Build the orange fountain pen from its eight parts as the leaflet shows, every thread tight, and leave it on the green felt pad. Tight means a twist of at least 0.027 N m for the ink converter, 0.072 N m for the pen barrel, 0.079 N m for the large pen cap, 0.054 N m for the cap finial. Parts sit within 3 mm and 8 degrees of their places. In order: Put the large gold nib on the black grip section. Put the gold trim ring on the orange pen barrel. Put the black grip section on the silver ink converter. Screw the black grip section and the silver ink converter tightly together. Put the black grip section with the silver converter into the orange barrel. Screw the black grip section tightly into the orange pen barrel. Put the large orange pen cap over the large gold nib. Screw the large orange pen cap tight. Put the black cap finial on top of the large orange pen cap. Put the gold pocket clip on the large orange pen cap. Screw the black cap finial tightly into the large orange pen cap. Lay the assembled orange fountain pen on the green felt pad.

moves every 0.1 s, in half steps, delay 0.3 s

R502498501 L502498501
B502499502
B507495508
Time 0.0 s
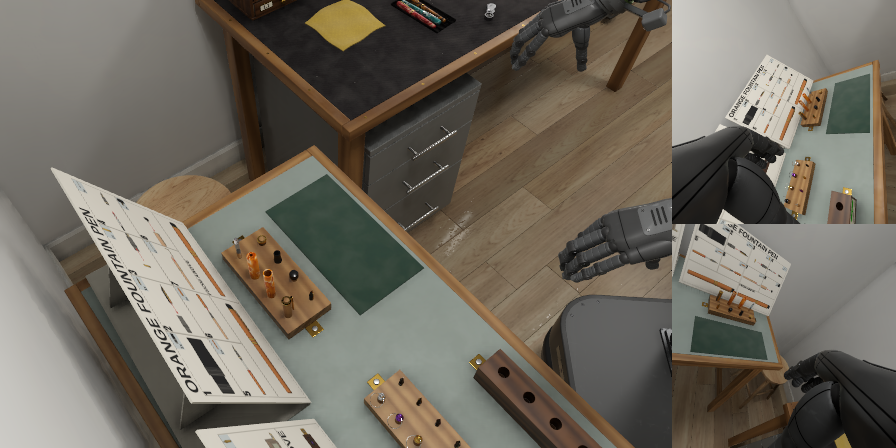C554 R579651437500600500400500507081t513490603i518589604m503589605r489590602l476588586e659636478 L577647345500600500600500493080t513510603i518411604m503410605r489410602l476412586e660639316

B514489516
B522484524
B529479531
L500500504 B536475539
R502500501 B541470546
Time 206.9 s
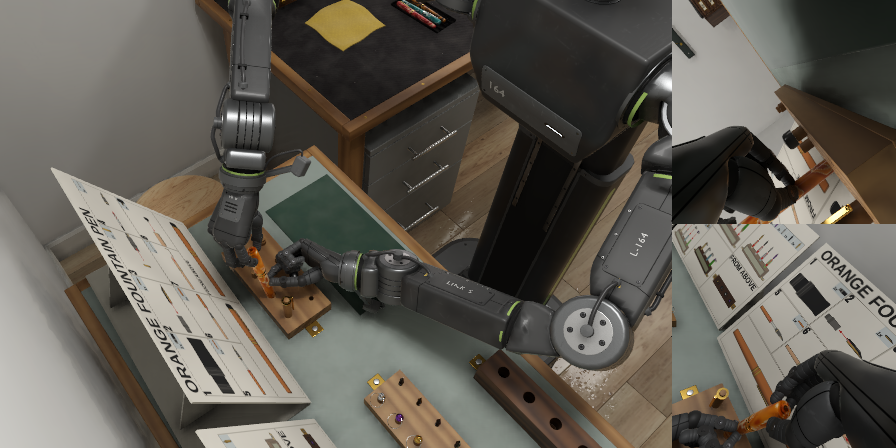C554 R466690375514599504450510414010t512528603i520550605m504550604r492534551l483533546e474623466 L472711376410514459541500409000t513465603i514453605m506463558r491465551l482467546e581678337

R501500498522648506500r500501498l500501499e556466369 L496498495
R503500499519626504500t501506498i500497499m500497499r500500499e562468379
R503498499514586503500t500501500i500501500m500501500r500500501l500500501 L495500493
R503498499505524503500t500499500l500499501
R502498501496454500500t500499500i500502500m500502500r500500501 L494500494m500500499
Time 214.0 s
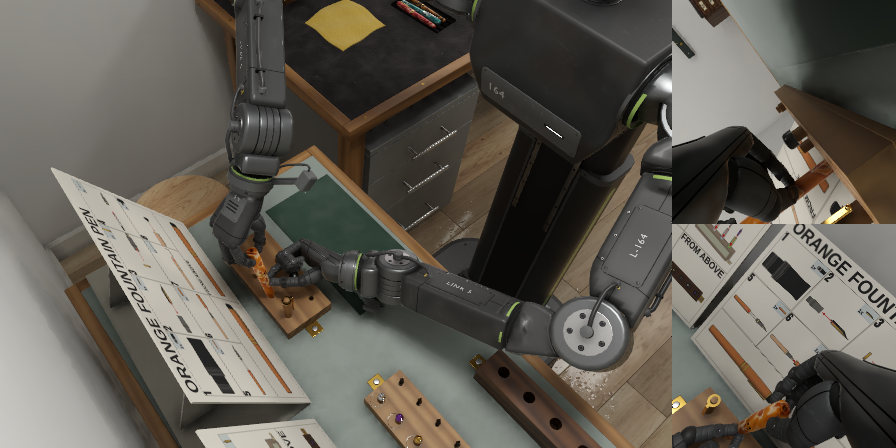C554 R466690375515599502429513431009t512528604i520550605m504549605r492534550l482533545e476618461 L472711376410514459541500409000t513465602i514453605m506463558r491465551l482467546e581678337

R503498499516592504500t502501500i500501500m500499500r500500501
R503500499505532503500t503499500i500502500m500501500r500500501e529478457
R503502499496462500500t503499500i500503500m500502500
R503506499488406498500t503499500i500503500m500503500e465508574
R502508501483372497500t502498500i500504500m500503500
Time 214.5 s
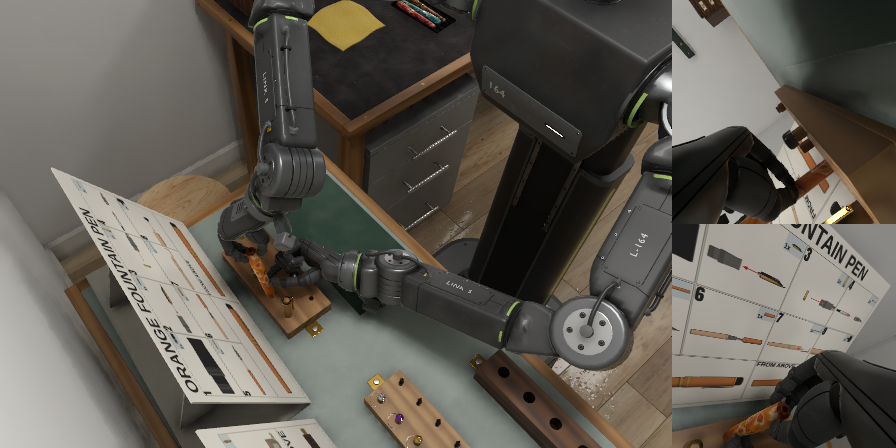C554 R466690374515599501402514514010t508527604i521549605m504549605r492534548l482534544e484612441 L472711376410514459541500409000t513465602i514453605m506463558r491465551l482467546e581678337

R502508501480358498500t502494500i500506500m500507500r500500502l500500501
R502508501479352500500r500499502l500498502
R502506501478354499500t501497500m501505500r500498503l500499504
R502506501478358499500i499502500r500499503
R500504500478364499500r500500502
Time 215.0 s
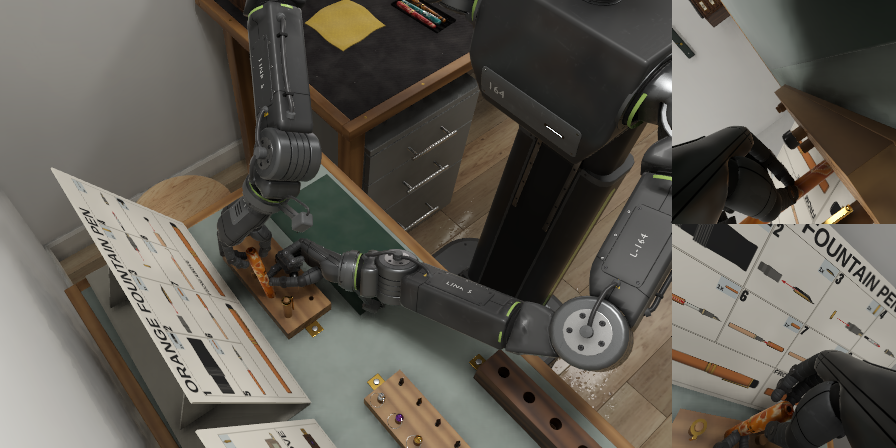C554 R466691374515599502408515464019t511523604i521555605m504554605r492534550l482534544e479613451 L472711376410514459541500409000t513465602i514453605m506463558r491465551l482467546e581678337

R498504499476364498500l500500501
R496504500476370498500r500500501l500500501
R498504499479402497500r500500502l500500502
R500502500486442497500
Rr500501501
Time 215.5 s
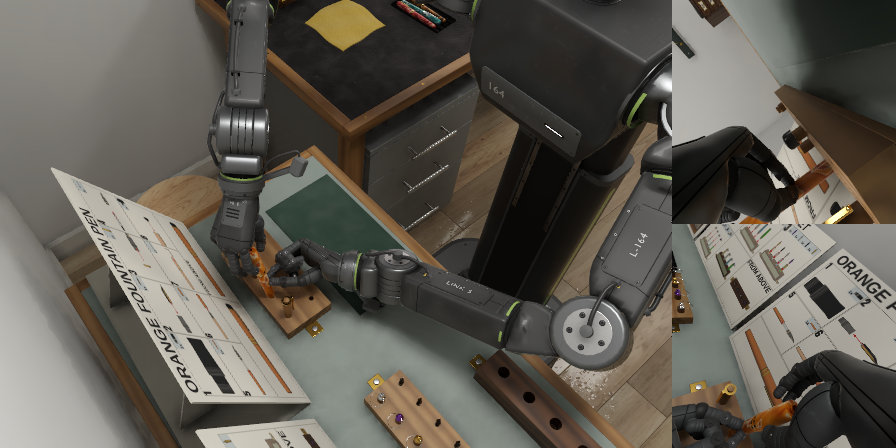C554 R467692374513599504477507403026t512520604i520559605m505559605r492533553l482533548e473626466 L472711376410514459541500409000t513465602i514453605m506463558r491465551l482467546e581678337

L495498493
hold
hold
R499498502
R497498501498500499500t500502500i500499500m500497500
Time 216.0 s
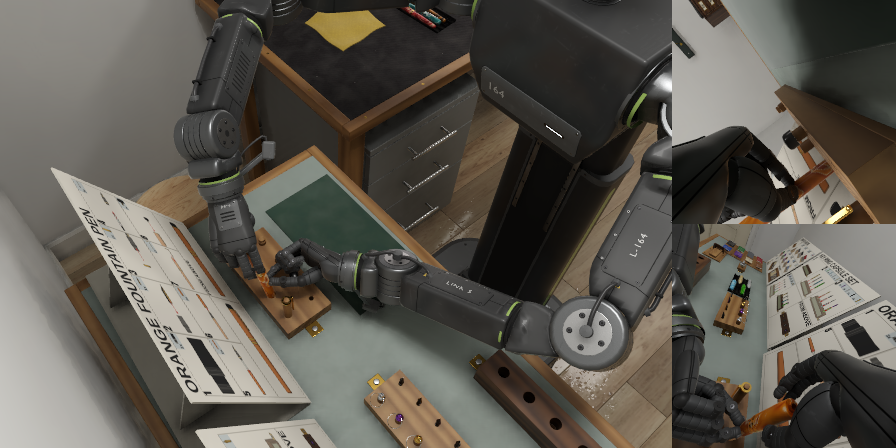C554 R466693374513599501520499402026t512520604i520559605m505559605r492534555l482533550e473637466 L472711376410514459541500409000t513465602i514453605m506463558r491465551l482467546e581678337

Rt500508500i500493500m500492500
R497500501500502500500t500506500m500494500
R500500500500504500500t501505499i500498500m500498499
Rt501511497i500496499m500496498r500500498l501500498
R501500498500504500500t502516495i499494498m499493497
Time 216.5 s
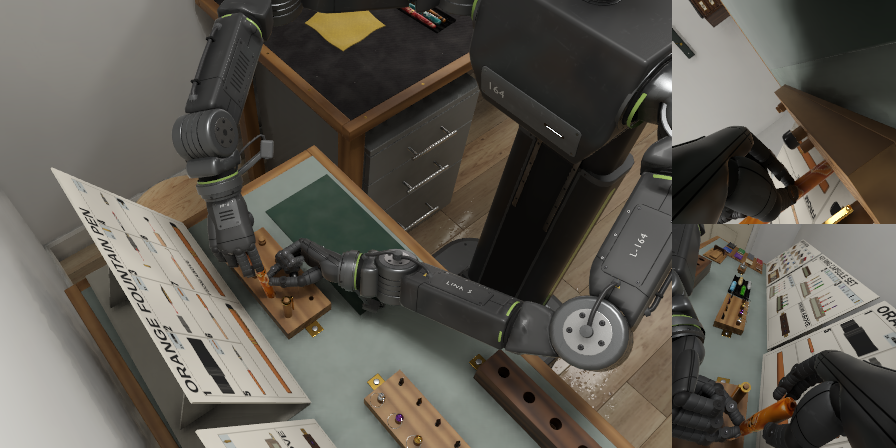C554 R466693375514599501520498402018t512524604i520555605m505554605r492534555l482533550e473637467 L472711376410514459541500409000t513465602i514453605m506463558r491465551l482467546e581678337

R501500498503510499500t502515495r500500497
R501500498507534499500t501515495i499493498m500494498l501500498
R500500500509562500500i499492498r500500498
R500500500512586500500r500500498l500500498
R500498500513596501500r500500498l500500498
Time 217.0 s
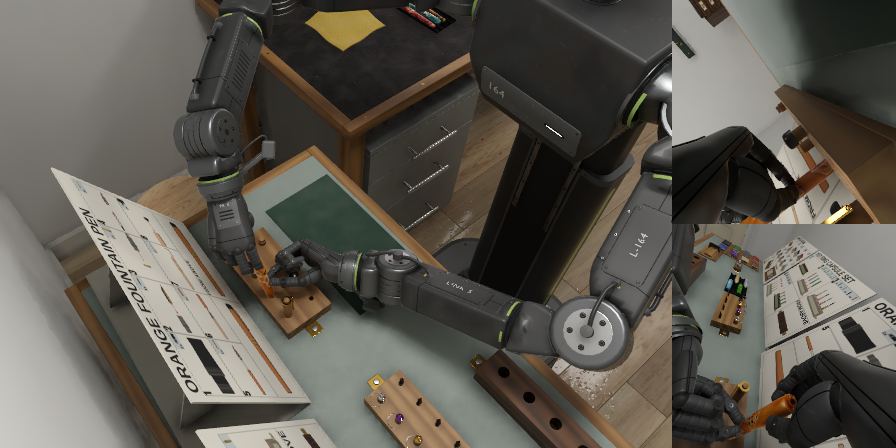C554 R466693375514599501516499401010t513529604i520553605m505550604r492534553l483533548e472637467 L472711376410514459541500409000t513465602i514453605m506463558r491465551l482467546e581678337

R501498498513600501500t504515495m499494498r500500498
R501498498513598501500
R501498498508574502500t507515495r500500498l500501498
hold
hold
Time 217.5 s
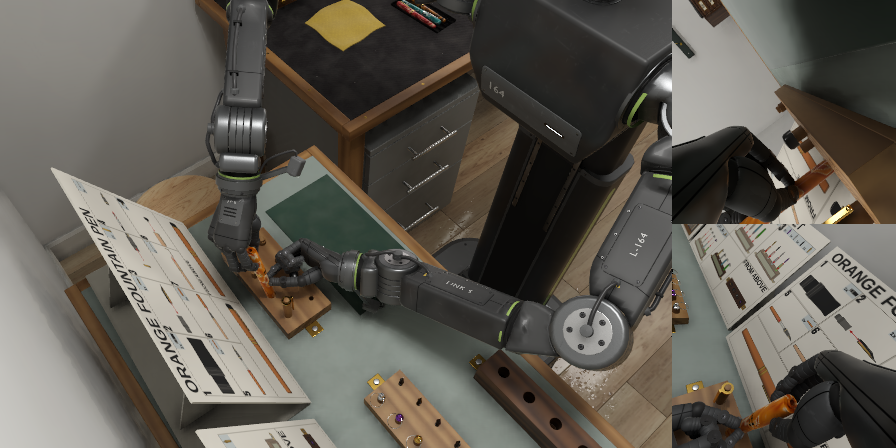C554 R466693375515599502461508408009t509530603i520552605m505550604r492534550l483533545e473626467 L472711376410514459541500409000t513465603i514453605m506463558r491465551l482467546e581678337

Rt508513495i498491497m500499499r499501499l500501499
hold
hold
R502498497501504498500t507510496i498493497
R501498498501500498500t502504499i499498499e501494494
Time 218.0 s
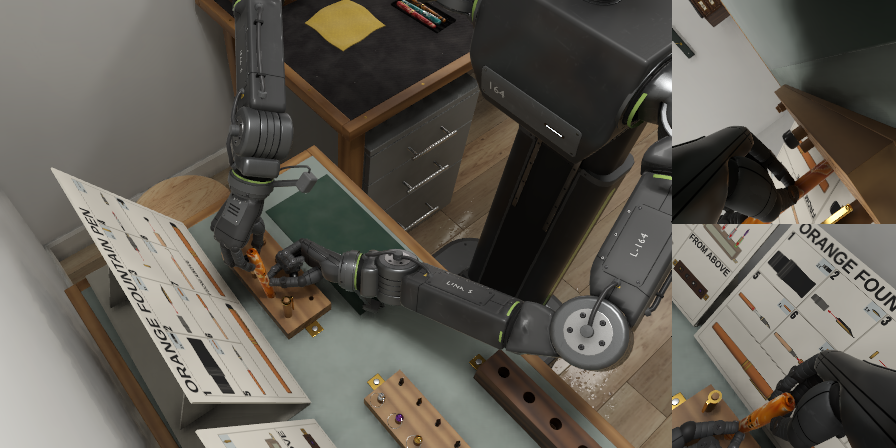C554 R466693375514599501439509422006t509531603i520552605m504546603r492534548l482534543e475621464 L472711376410514459541500409000t513465603i514454605m506463558r491465551l482467546e581678337

R501500498497472498500t500499500i500501500m500501500
R501500498491438500500t500499500i500501500
R501500498487412499500t500498500i500502500m500502500 L496498495
R500500500484398500500t504498501i499500500m501502502r500499508l500498507
R500498500484394500500t504502500i499498500m501502502 L494498494
R500498500482396499500t504510498i499494499m500499500r500500504l500499504
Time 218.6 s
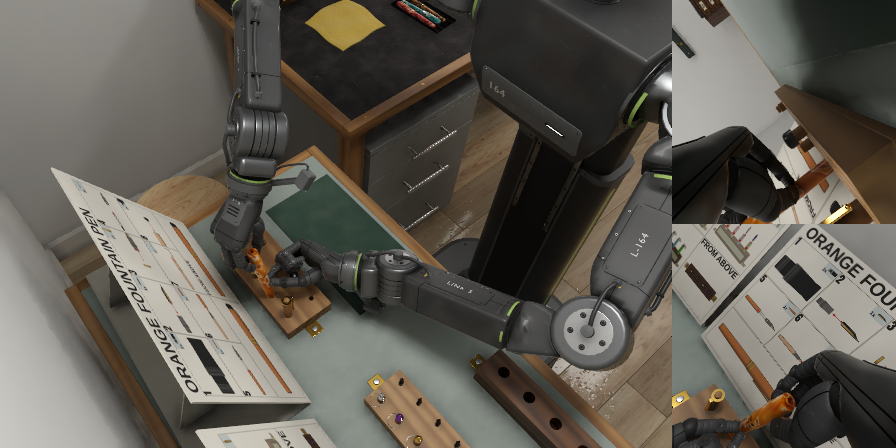C554 R466693375514599501448509415009t509529603i520554605m504547603r491535548l482534543e474622465 L472711376410514459541500409000t513465603i514454605m506463558r491465551l482467546e582678337

R503498499487422499500t503516495i499491498m500495498r500501498l500501499
R503500499t502516495i499491497m500494497l501500498
R503500499496482500500i499489497l501501498 L496498495
Rt501514495i499488496m500494497r500500498l501501498
R502500501500502500500m500494498r500500498l500500498
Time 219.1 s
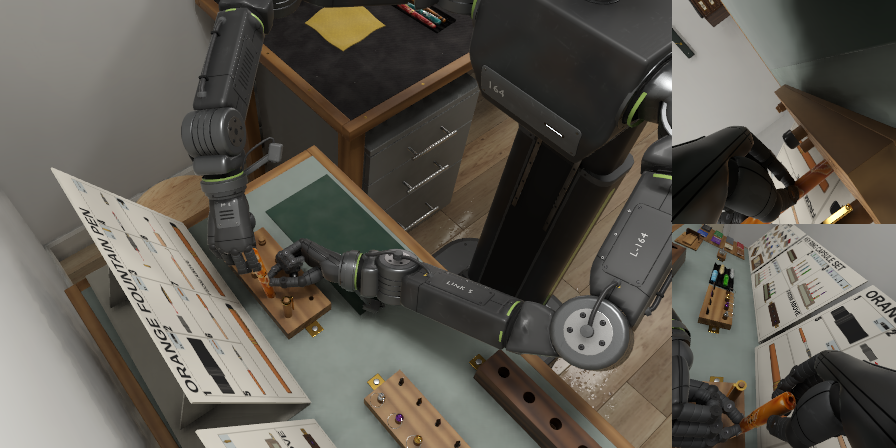C554 R466693375514599502511500401009t512530604i520555606m505548604r491534553l482533548e472635467 L472711376410514459541500409000t513465603i514454605m506463558r491465551l482467546e582678337

R502500501502508501500t500514495r500500498l500500498
R502500501506534501500r500501498l500500498e501468507
R504500500511564501500
R504498500513586501500
R504498500513598501500t501515494r500501498l500501499
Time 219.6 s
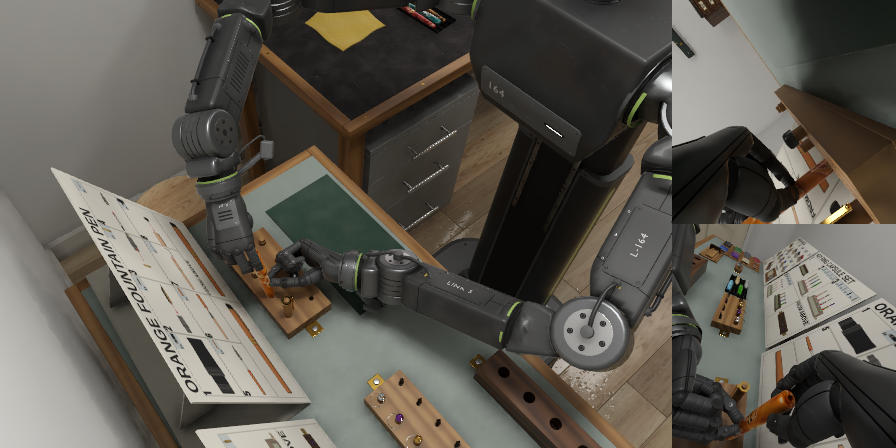C554 R466693374514599501517498402007t513531604i521554605m505547604r492534550l482533545e472637467 L472711376410514459541500409000t513465603i514454605m506463558r491465551l482467546e582678337

R504500500513600501500e517414470
R503498499512598502500t505515494m499494497e516434463
R500498500508574502500
hold
Rt508513496i497489497m500497499
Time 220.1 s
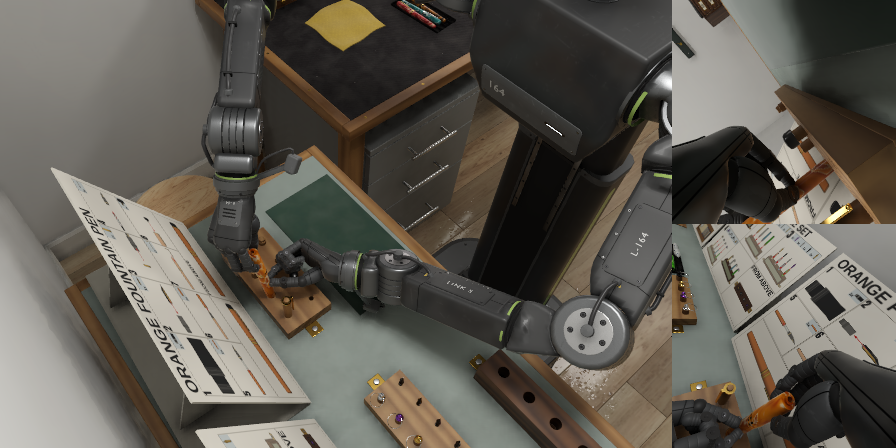C554 R466693375515599502467507406006t508532603i521552605m505547604r492536548l482534543e473624466 L472711376410514459541500409000t513466603i514454605m506463558r491465551l482467546e582678337

hold
Rt509514495m501500500
hold
Rt507509497i498493497m500501500 Lt500495499
R500500500502504501500t502503499i499497499
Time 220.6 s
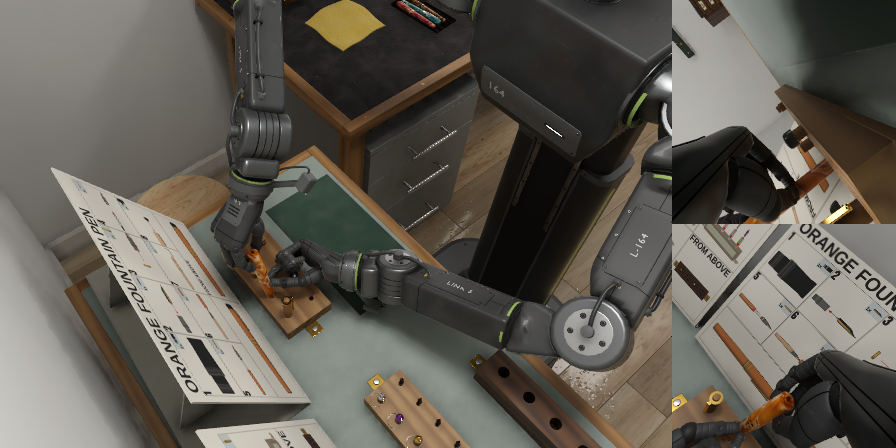C554 R466693375515599500439510422003t508533603i521552605m505543603r492536547l482535543e475619463 L472711376410514459541500409000t513466603i514454605m506463558r491465551l482467546e582678337

R502500501500500500500t499500500i501500500m499500500
R503500499497472501500t499499500i501501500m500501500
R503500499491438500500t500498500i500502500m500502500
R500500500488410500500t500498500i500502500m500503500
R500500500485398498500t505499501i499498500m500505503r500498508l500498507
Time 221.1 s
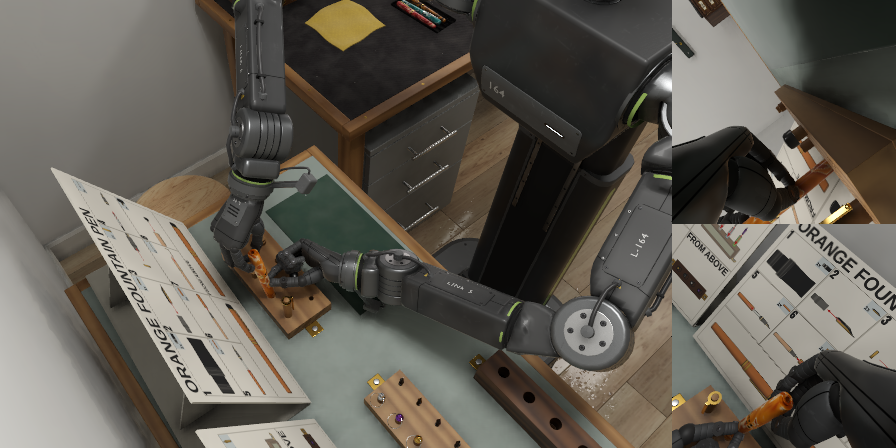C554 R466693375514599501438509422005t508531603i521553606m505544603r492536547l482535543e475619463 L472711376410514459541500409000t513465603i514454605m506463558r491465551l482467546e582678337

R497500501482392499500t505506499i499494499m500501502l500498506
R500500500482396499500t505513496i498490497m500497500r500499504l500499503
R500500500485422498500t503517494i498489497m500493497r500500498l501501498 L494498494m500500499
Rm500495497r500500498 Lt500497499i501507498
R503498499496482500500t502516494i498488496m500497498r500500498 L496498495
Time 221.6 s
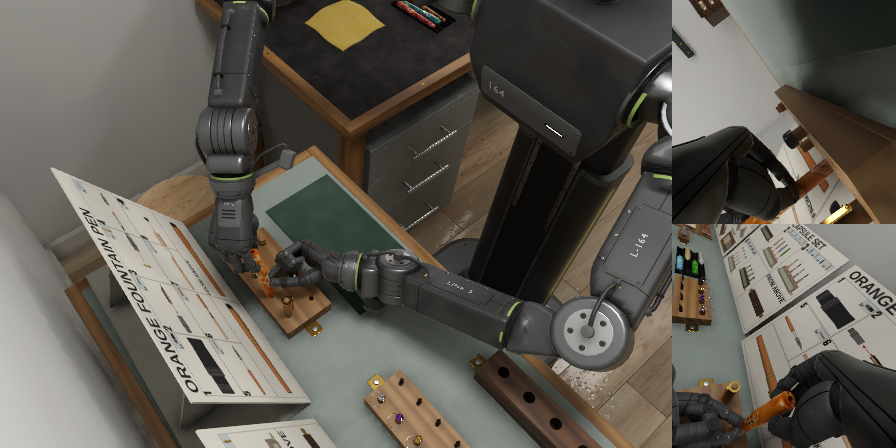C554 R466693375514599503492504400008t511530604i521555606m505547604r492534554l482533548e473629467 L472711376410514459541500409000t513465603i514454605m506463558r491465551l482467546e582678337

Rm500498499r500500498l500500498 Lr500500499
R502498501500502500500t501515494i498486495m500499500 Li501506498
R502498501502510501500r500500498l500500498 Ll500500499
R502498501506534501500e501466507 Lm500500499
R503498499511562501500t501515494i498487496r500501498l500501499 Lr500500499l500499499
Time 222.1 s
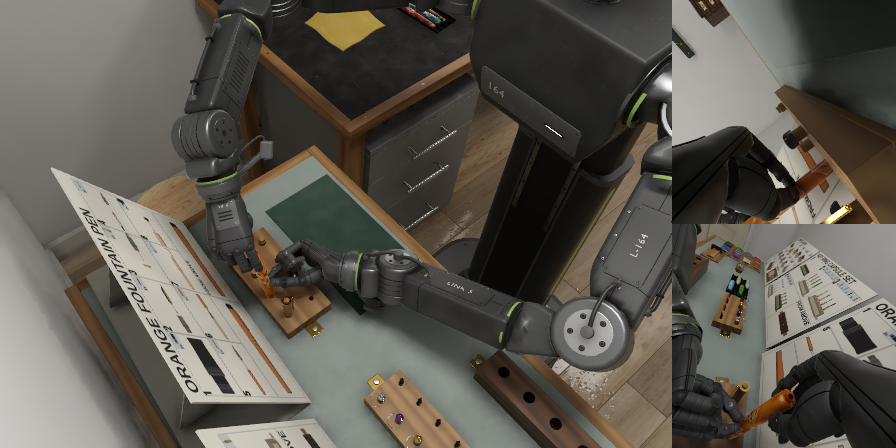C554 R466693374514599501518498402004t512532604i520555606m505543602r492534551l482534545e473637467 L472711376410514459541500409000t513466603i514454605m506463557r491465551l482467546e582678337

R504498500513586501500
R504498500513596501500 Lm500499499
R503498499513600501500 Lr500500499l500500499
R500498500511596501500e513446468
R498498499508574502500m500497499r500501499l500501499 Lm500500499
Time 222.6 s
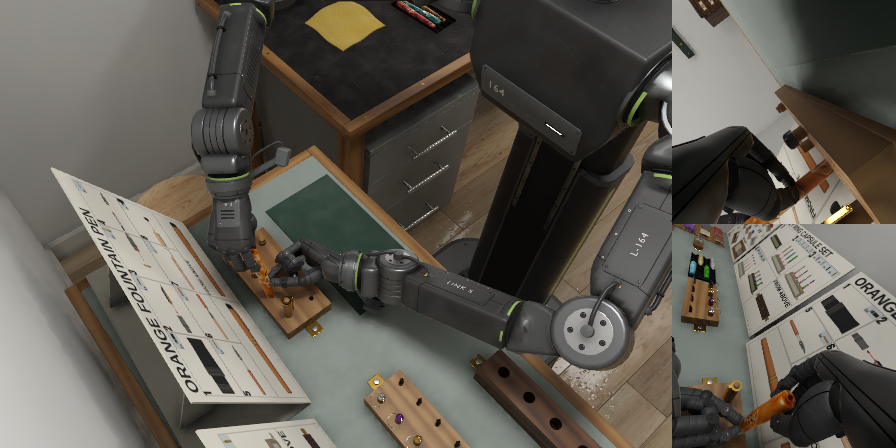C554 R466693375514599502486504401003t509533603i520554606m505543603r492535548l482534543e473630468 L472711376410514459541500409000t513466603i514455605m506463556r491465550l482466545e582678337

L494498494
Rt507514495i498490497
Rt506508498i499493498m500499500
Rt505503500i500496499m500501501
Rm500502501l500499501 L496498495
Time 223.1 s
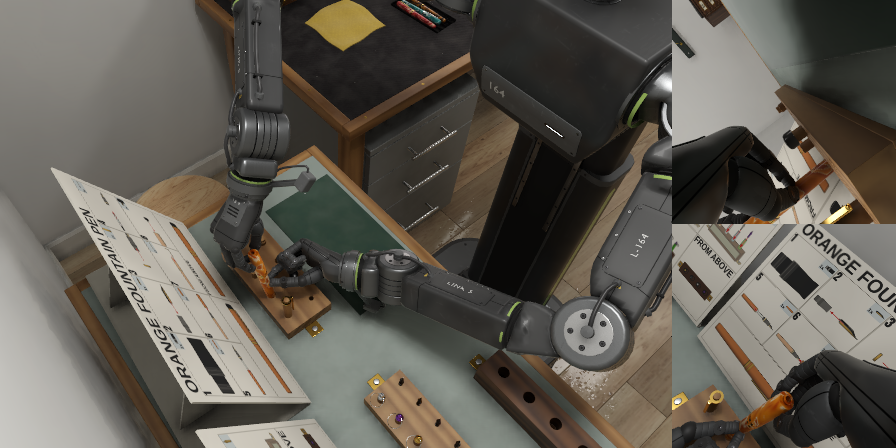C554 R466693375515599501440510421001t507534603i520552605m505543603r492536547l482535542e475620463 L472711376410514459541500409000t513466603i514455605m506463555r491465549l482466544e582678337

Rt505502499r500500501
Rt504502499i499497499r500500502l500499502
Rt504502500m500501500
R503498499500502500500t503499500i499499499m501504500l500500502
R503500499500500500500t503492501i500504500m501510501r499500503l500500503
R504500500496472500500t503488501i500507500m500513501r500498505l501498504
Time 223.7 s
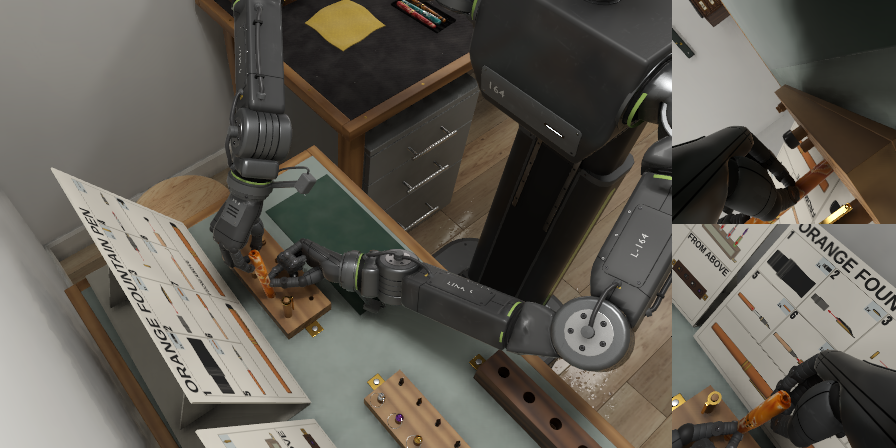C554 R466693375514599501438510422004t509532603i520553605m505545604r492536549l482534544e475620463 L472711376410514459541500409000t513466603i514455605m506463555r491465549l482466544e582678337

R502500501491438500500t503488501r500499504l501499504
R501500503488412500500m500506500l501499502
R499498502484398500500t500506500i500496500m500496500r500500502l500500502
R498500499482392499500i500490500m500490500 L494498494
R498498499482396499500i500489500m500490500
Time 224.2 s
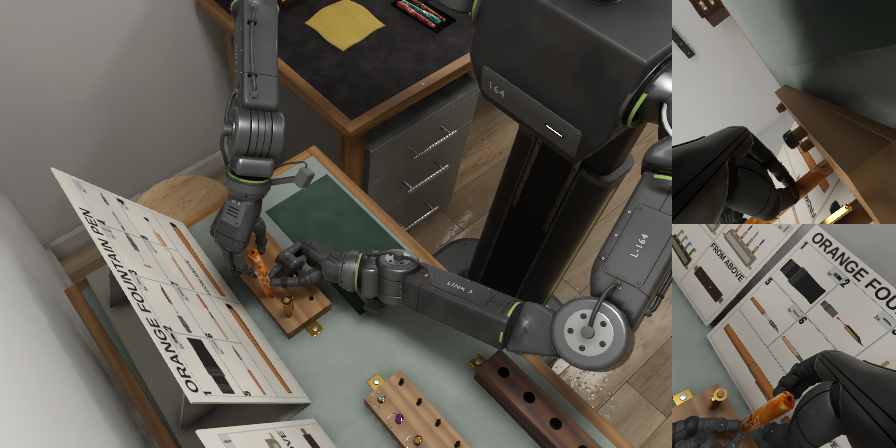C554 R466693375515599502453508412026t513520605i520559605m505558605r492534554l482533549e474621464 L472711376410514459541500409000t513466603i514454605m506463555r491465549l482466544e582678337

R501498498485422498500t500506500i500499500m500495500
Rt500503499i499498499m500500499 L497498494
R502500501496482500500t501510497i498495498m500498498r500500499l500500499
R502500501500498500500t501514495i498490497m500495497r500500497l500500498
Rt501510496i499492497m500495498l501500498
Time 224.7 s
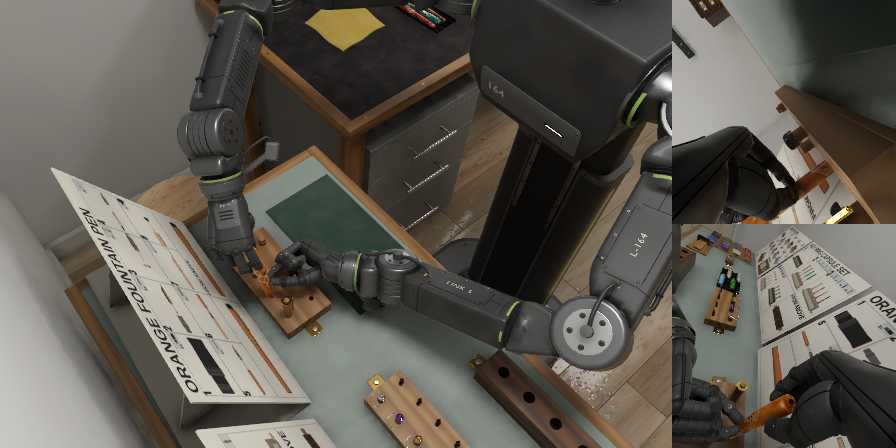C554 R466693375514599501514499401012t512527605i521553606m505550606r492534555l482533550e472635467 L472711376410514459541500409000t513465603i514454605m506463555r491465549l482466544e582678337

R502498501502510501500t501510496i499490497m500495498l501500498
R503498499504534500500r500500498l501500498e500470504
R503498499509562500500i498491498r500500498l500500498 L495498493
R503498499512586500500t502512496r500500498l500500498
R502498501513596501500t503514496i498491497m499494498r500500498l500500498 L497498494
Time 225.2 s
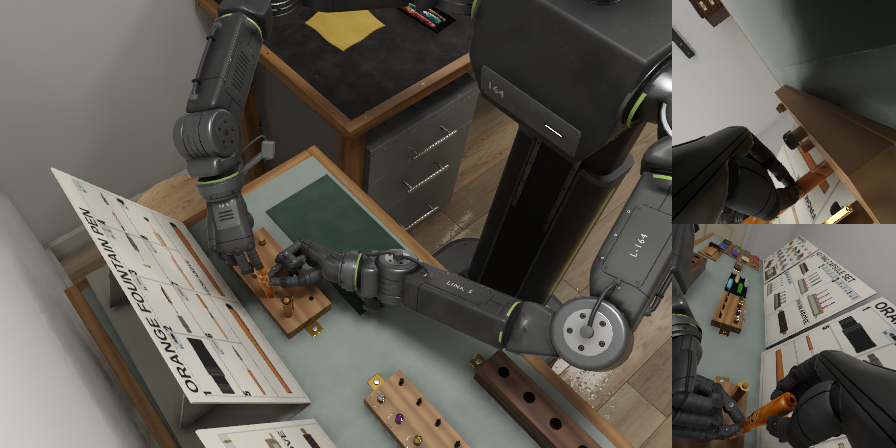C554 R466693375514599501516499401010t512529604i521553605m505550604r492534552l483533548e472637467 L472711376410514459541500409000t513465603i514454605m506463555r491465549l482466544e582678337

R502498501513600501500t504516495m499493497r500500498
R500498500513598501500t506516495i498490497r500500498l500501498 L495498493
R499498497508574502500t507513496i498491497m500495498r500501498e510468474
Rt508514495i498490496m500495498
Rt508512496m500496499l500501499
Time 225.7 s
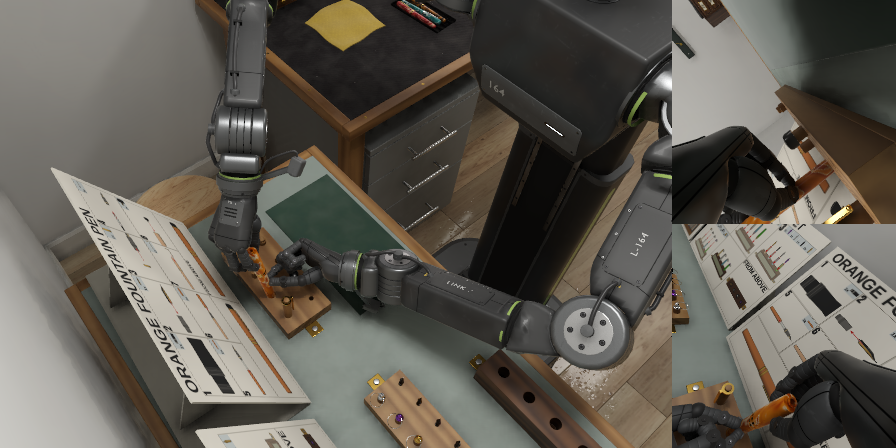C554 R466693375515599502461508408007t509530604i521552606m505549604r492534549l483533545e473624467 L472711376410514459541500409000t513465603i514454605m506463555r491465549l482466544e582678337

Rt508510497i498491497m501500500r499501499
R500498500t508511497
Rt508513495i497490496m500501500
R501498498500502500500t506511497i498492498
R501498498501504498500t502504499i499497499
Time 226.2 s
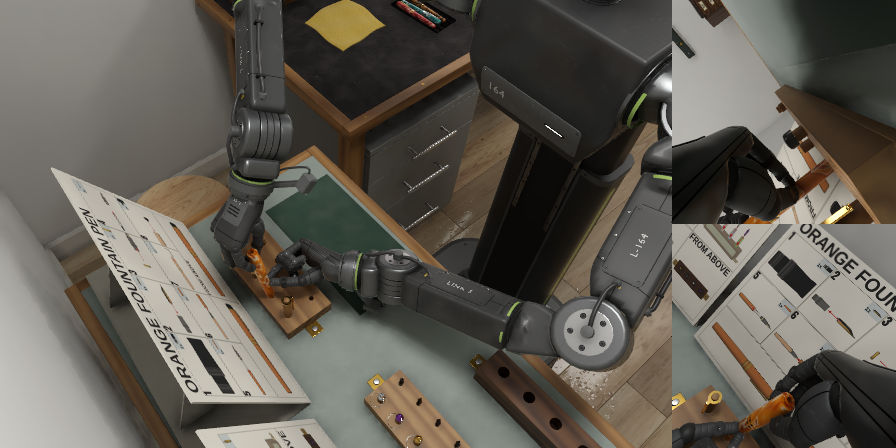C554 R466693375514599501439509421006t510530604i521552605m505546603r492535547l482535543e475620463 L472711376410514459541500409000t513466603i514454605m506463555r491465549l482466544e582678337

R501498498501500498500t500499500i501500500
R501500498497472498500t500498500i500501500m500501500
R502500501491438500500t500498500i500502500m500502500
R500500500487412499500t501498500i500503500m500503501 L496498495
R500500500484398500500t503500500i499498499m501504502r500498508l500498507
R498500499482392499500t504507499i498494499m500500501 L494500494
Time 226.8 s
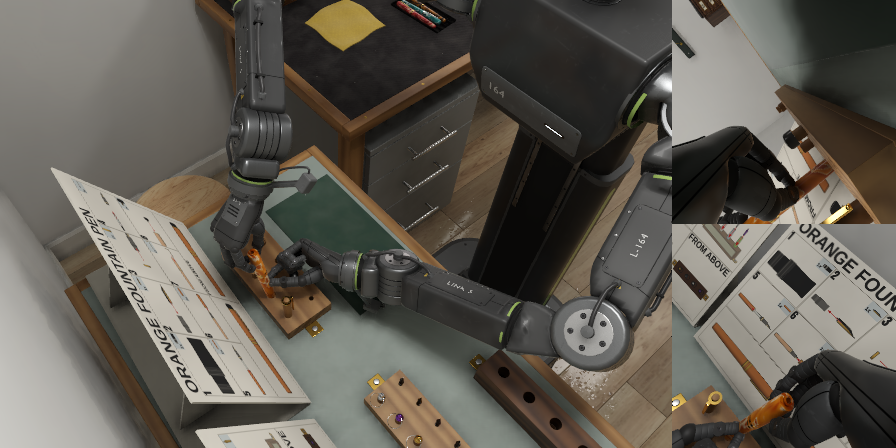C554 R466693375515599501440510420009t509529604i521553606m505546603r491535547l482535543e475621463 L472711376410514459541500409000t513466603i514454605m506463555r491465549l482466544e582678337

R500500500482396499500t504514496i498490498m500496499r500499504l500499503
R502498501487422499500t503518494i498489497m500492497r500501498l501501498
Ri498488496m500494497r500500498l501501498 L497498494
R503498499496482500500t501516494i498487496m500494497r500500498l501501498
R503498499497496501500r500500498l500500498
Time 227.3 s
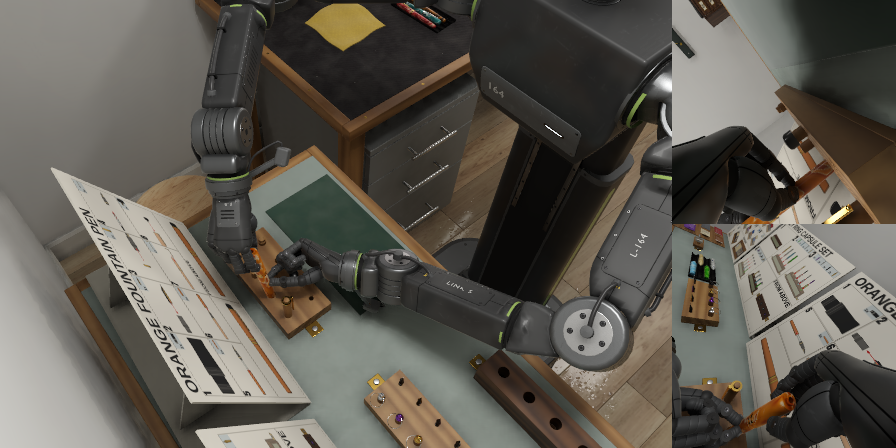C554 R466693375514599502499502400009t512529604i520554606m505549605r491533554l482533549e473633468 L472711376410514459541500409000t513466603i514454605m506463555r491465549l482466544e582678337

R502498501499502502500
R503500502502508501500t500516494m500495498r500501498l500500498e500486500
R503500502506534501500
R504500500511562501500t499516494r500501498l500501498 Lt502497499
R504500500513586501500
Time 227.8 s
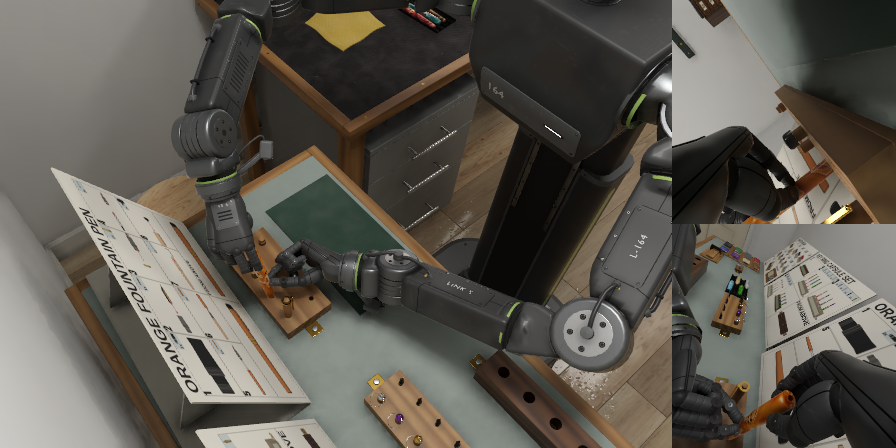C554 R466693374514599500518498402007t513531604i520554606m505547604r491534550l482534545e472638467 L472711376410514459541500409000t512465603i514454605m506463555r491465549l482466544e582678336

R504498500513598501500e511414485
R503498499513602501500
R503498499512598502500t504516494i498488496m499494497r500501499l500501500
R500498500508572502500 Lm500500501
R500498500505544503500t508514495m500493497 L494498494
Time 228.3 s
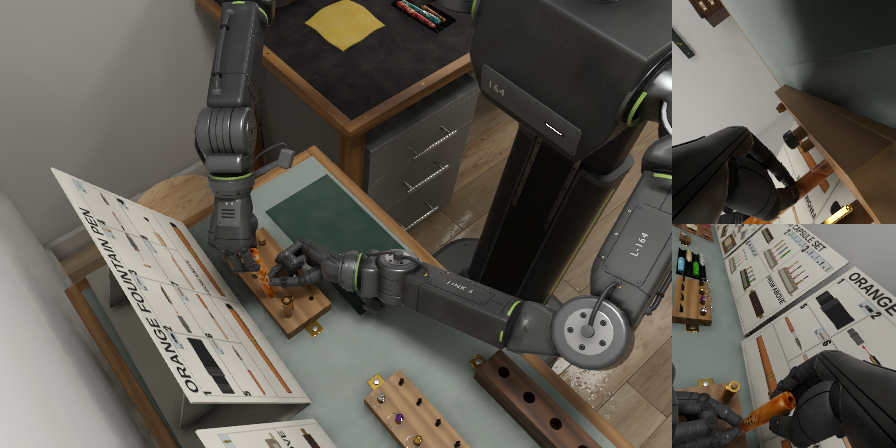C554 R466693375514599502480505402006t509531604i520553606m505547605r491535548l482535543e473628468 L472711376410514459541500409000t513465603i514454605m506463555r491465549l482466544e582678337

Rt508511497i498490497m500497499 Ll501500501
Rt507508498i498493498m500499500
Rt506507498 Lr500500501
Rt506506498i499493498m500501500
Rt504504499i499495499
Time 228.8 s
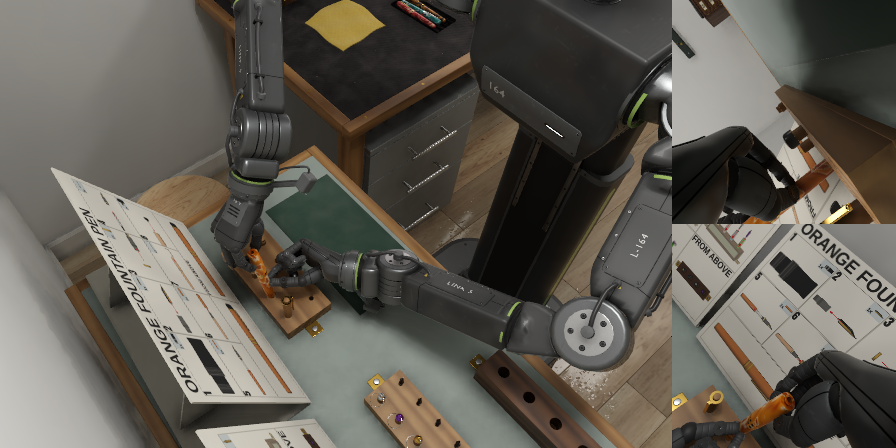C554 R466693375514599501439510421003t507533603i520552606m505544603r491536547l482535543e475619463 L472711376410514459541500409000t513466603i514454605m506463556r491465549l482466544e582678337

R500500500500502500500t501502500i500498500m501500500
R500500500500500500500t499500500i500501500m500499500 Lt500497499
R502500501496472500500t500499500i500501500m500501500e497506510
R503500499491438500500t501499500i500502500m500502500
R500500500487410499500t501498500i499503500m500503500
R500500500485398498500t506499501i499496499m500503502r500498508l501497507
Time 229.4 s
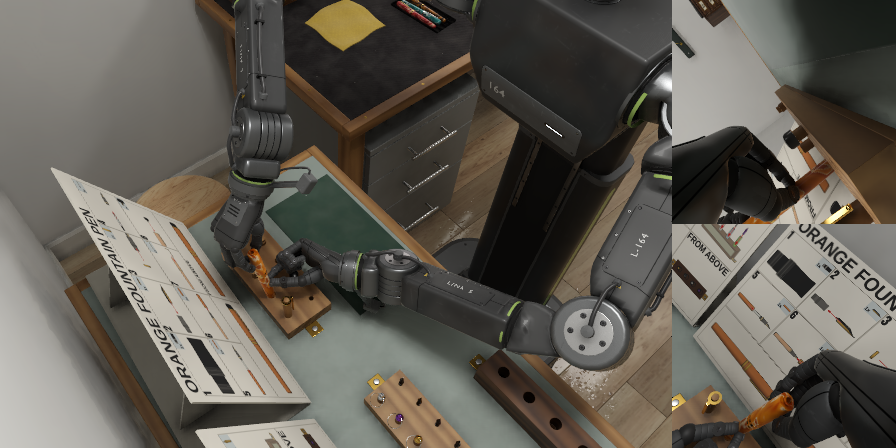C554 R466693375514599501438509422005t506531604i521553606m505545604r491536547l482535543e475619463 L472711376410514459541500409000t513466603i514454605m506463556r492465550l482466545e582678337

R498500499482392499500t506506499i499491498m500500501
R500500500482396499500t505513496i499488497m500496499r500499504l501499504 L496498495m500500501
R502498501485422498500t503518493i498487496m500494497r500500498l500501498
Rr500500498l501500498
R504498500496482500500t502515494i497486496m500497499r500500498l500500498
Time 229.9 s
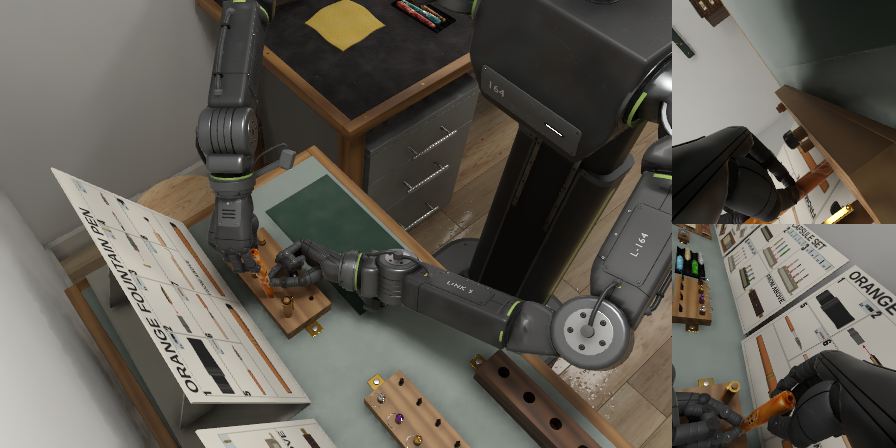C554 R466693375514599502492503400008t511530604i521554606m505546604r492534554l482533549e473628467 L472711376410514459541500409000t513466603i514455605m506463556r492465550l482466545e582678337

R504498500499496502500t501514495m500499500r500500498l500500498
R503498499501502503500
R502498501502508501500t501513495i499487496r500500498l500500498
R502498501506534501500t500511496i499488496m500501500r500501498l500501498e501468503
R502498501509562500500t500509497i499489497
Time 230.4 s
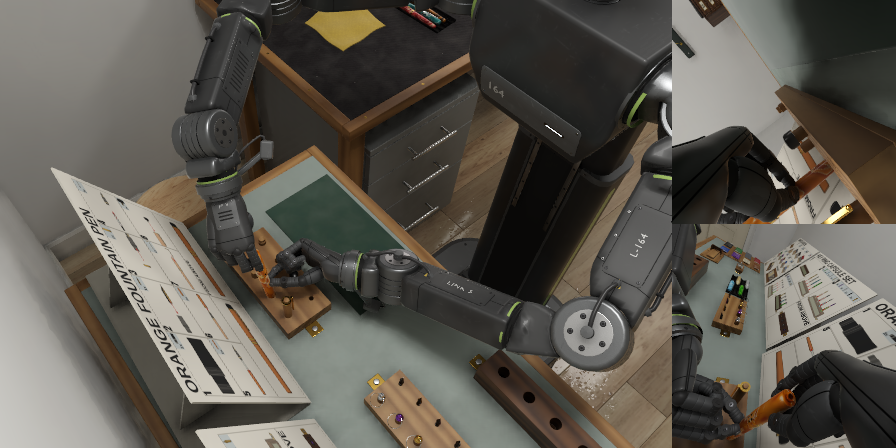C554 R466693375514599501518498402005t512532604i520555607m505544603r492534551l482533546e472637467 L472711376410514459541500409000t513466603i514454605m506463557r492465550l482466545e582678337

R503498502513586501500t500508498i498490497m500502501r500501498
R502498501513598501500t501507498l500501499
R503498499513602501500r500501499e513424473
R501498498512598502500t503506498i498492498
R500498500510572503500t504505499i498493498
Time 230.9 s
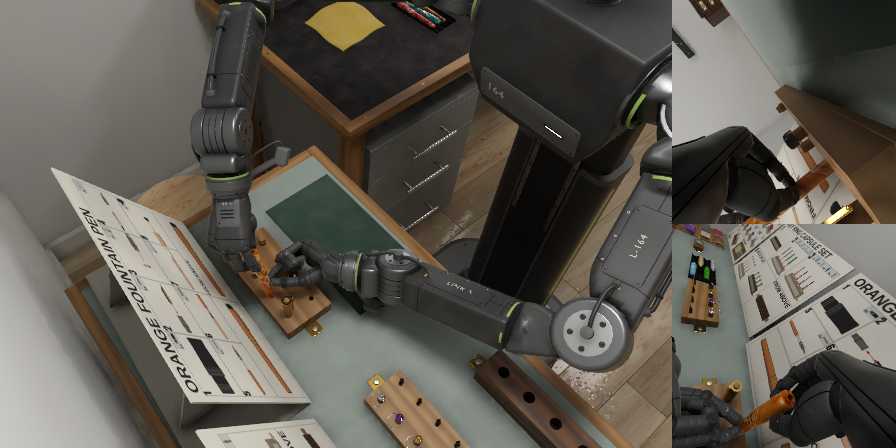C554 R466693375515599502486504401005t510532604i521554606m505546604r492535548l482534543e473630468 L472711376410514459541500409000t513466603i514455605m506463557r492465550l482466545e582678336

R500498500504544505500t505504499r500500501l500500501 L494500494
R500498500t505503499l500499502
Ri499494498r500500502
L496498495
R500498500500500500500t505505499r500499501
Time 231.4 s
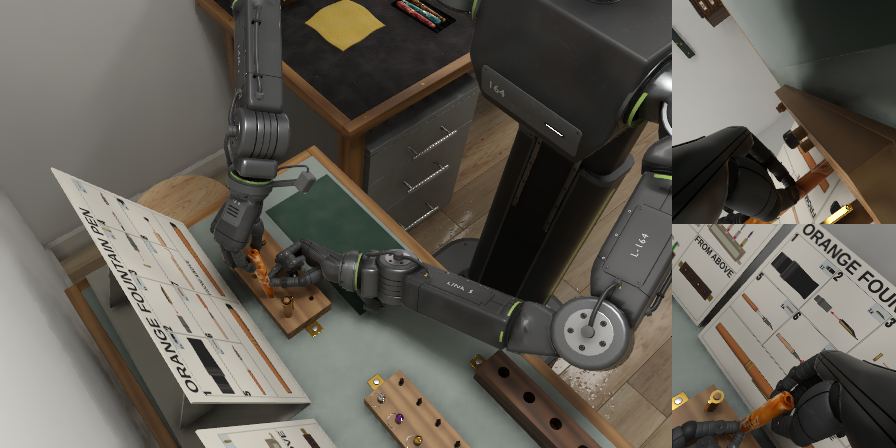C554 R466693375515599501440510421005t508532604i521553606m505546604r492536548l482535543e475619463 L472711376410514459541500409000t513466603i514455605m506463557r492465550l482466545e582678337

Rt505508498i498493498m500498499 L494498494
Rt505510497i498492498r500500499l500500499
Rt505510497r500501498l500501499 L496498495
Rm500499499
Rt505506499i499492498m501500500l500501499
R503500499500502500500t502503499i499496499m500501500
R503500499501504498500t499500500i500501500m500500501r500500501l500499500
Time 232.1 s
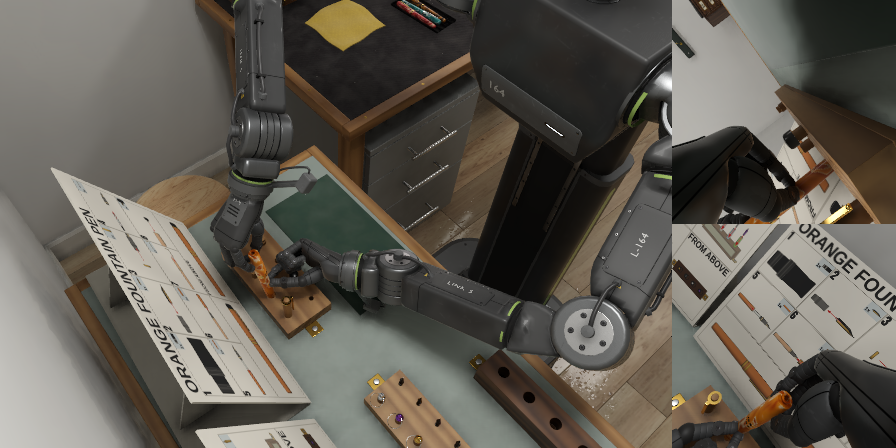C554 R466693375514599501438509422003t509533603i520553606m505544604r492536548l481535544e475619463 L472711376410514459541500409000t513466603i514455605m506463557r492465550l482466545e582678337

R503500499498488499500t500499500m499501501
R503500499496454500500t500499500i500502500m500502500
R502500501491422500500t501498500i500502500m500503500
R500500500487402499500t501497500i500503500m500504500
R499498502482394499500t504503500i499494499m500501501r500498507l501499506
R500498500480392498500t504508498i499490498m500498500r500498505l501499505
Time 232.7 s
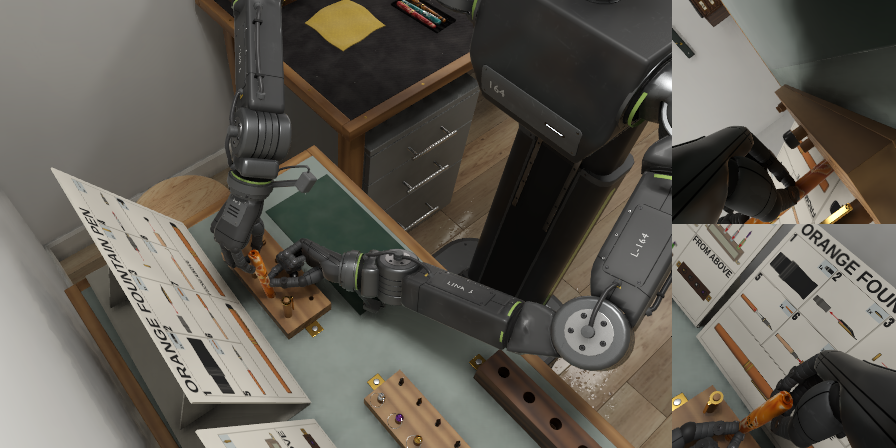C554 R466693374514599501443509418007t508531604i521554606m505545604r492536549l481534543e475619463 L472711376410514459541500409000t513466603i514455605m506463557r492465550l482466545e582678337

R500498500482408499500t504514496i498488497m500494499r500499502l501500502
Rt503516494i498487496m500493497r500500498l500500498
Rt502516494i498486496m500495498
Rt502514495i498487496m500498499r500500498l500500498
R502498501499500502500t501512495i498488496m500501500r500500498l501501498
